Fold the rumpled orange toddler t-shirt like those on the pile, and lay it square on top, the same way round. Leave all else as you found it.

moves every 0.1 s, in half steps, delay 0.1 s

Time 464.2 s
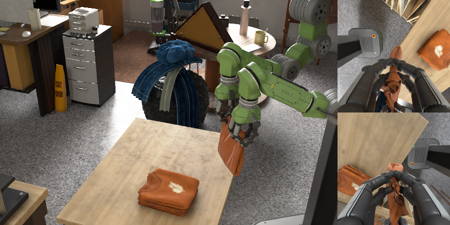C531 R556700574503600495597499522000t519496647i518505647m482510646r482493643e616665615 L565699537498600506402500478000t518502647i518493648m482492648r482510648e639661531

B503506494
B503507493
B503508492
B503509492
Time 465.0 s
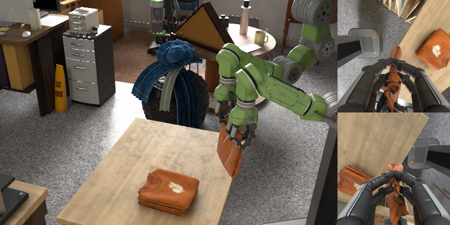C531 R555700572502600495598499518000t519496647i518505647m482510646r482493643e616665610 L562699534499600506402500482000t518502647i518493648m482493648r482511648e636661525

B504510490
B504510491
B504510490
B504510490
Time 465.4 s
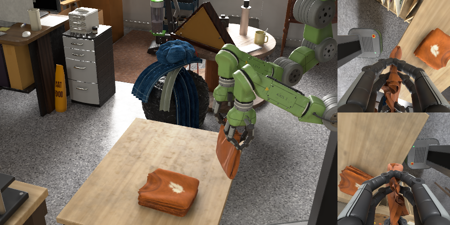C531 R554700570502600495599499515000t519496647i518505647m482510646r482493643e616665607 L560699532499600506401500485000t518502647i518493648m482493648r482511648e634661521

B504510490
B503510491
B503510492
B503509492
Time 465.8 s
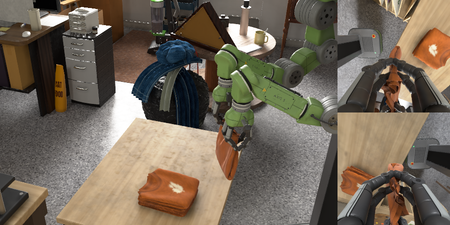C531 R553700569502600494599499512000t519496647i518505647m482510646r482493643e617665604 L558699531499600506401500488000t518502647i518493648m482493648r482511648e631661518

B503508493
B503507493
B503506494
B502505494
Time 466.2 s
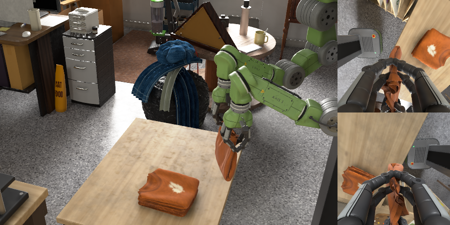C531 R552700568502600495599499511000t519496647i518505647m482510646r482493643e617665601 L557699529499600506401500490000t518502647i518493648m482493648r482511648e630661515

B501505496
B501504497
B501503497
hold
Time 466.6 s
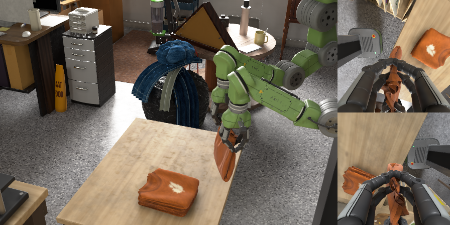C531 R552700567502600494600499509000t519496647i518505647m482510646r482493643e617665600 L555699529499600506400500491000t518502647i518493648m482493648r482511648e628661513

hold
B501501500
B501502498
B501503497
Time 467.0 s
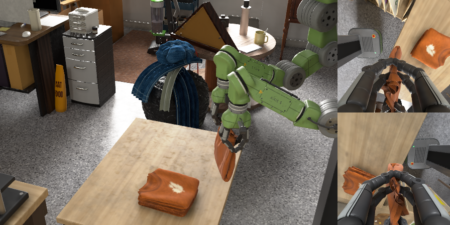C531 R552700567502600494600499509000t519496647i518505647m482510646r482493643e617665600 L555699529499600506400500492000t518502647i518493648m482493648r482511648e628661513

B501504496
B502506495
B503507494
B503508493
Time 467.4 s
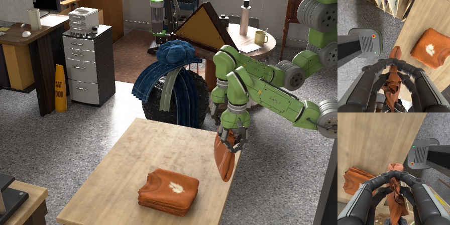C531 R551700567502600494600499508000t519496647i518505647m482510646r482493643e617665598 L554699528499600506400500493000t518502647i518493648m482493648r482511648e627661512

B503508492
B503509491
B504509491
B504510490
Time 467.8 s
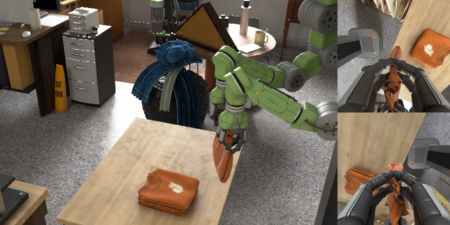C531 R550700565502600494600499505000t519496647i518505647m482510646r482493643e616665596 L552699527499600506400500495000t518502647i518493648m482493648r482511648e625661509

B504510490
B503510490
B504510491
B504510491
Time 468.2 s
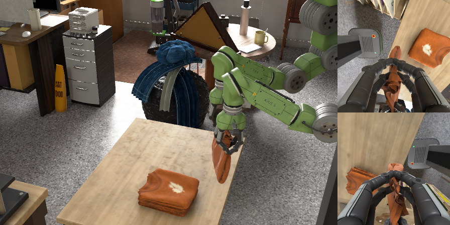C531 R549700564501600494600499502000t519496647i518505647m482510646r482493643e616665593 L550699526499600506400500498000t518502647i518493648m482493648r482511648e622661506

B503509491
B503509492
B503508493
B503507494
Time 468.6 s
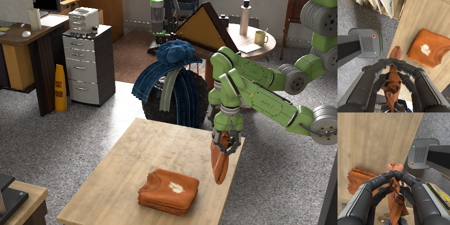C531 R548700563501600494600499500000t519496647i518505647m482510646r482493643e616665590 L548699525500600506400500500000t518502647i518493648m482493648r482511648e620661502

B502506494
B502505495
B501503497
B501502498
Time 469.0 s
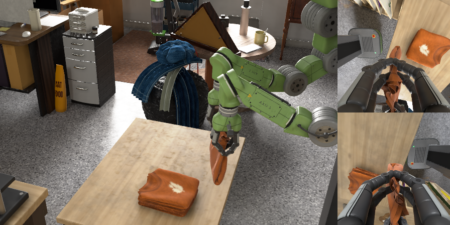C531 R548700562501600494600499498000t519496647i518505647m482510646r482493643e616665588 L547699524500600506400500502000t518502647i518493648m482493648r482511648e618661500

hold
hold
B500502499
B501503497
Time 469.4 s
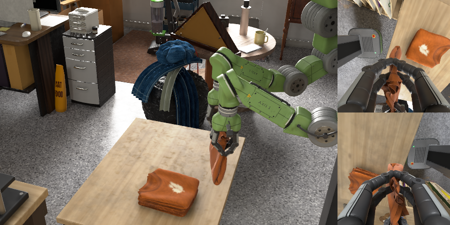C531 R547700562501600494600499498000t519496647i518505647m482510646r482493643e616665588 L547699524500600506400500503000t518502647i518493648m482493648r482511648e617661500

B502505495
B502506495
B502507494
B503507493
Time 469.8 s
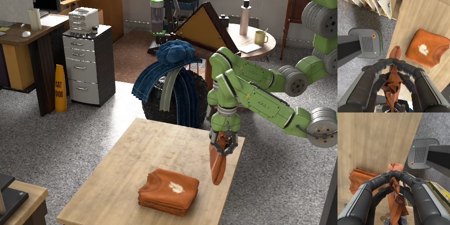C531 R547700562501600494600499497000t519496647i518505647m482510646r482493643e615665586 L546699523500600506400500504000t518502647i518493648m482493648r482511648e616661499

B503508492
B503509491
B504510490
B504510490
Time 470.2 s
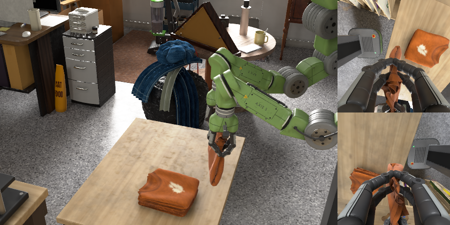C531 R546700561501600494600499494000t519496647i518505647m482510646r482493643e615665584 L544699522500600506400500506000t518502647i518493648m482493648r482511648e614661496

B504510491
B504510491
B504510491
B503510491
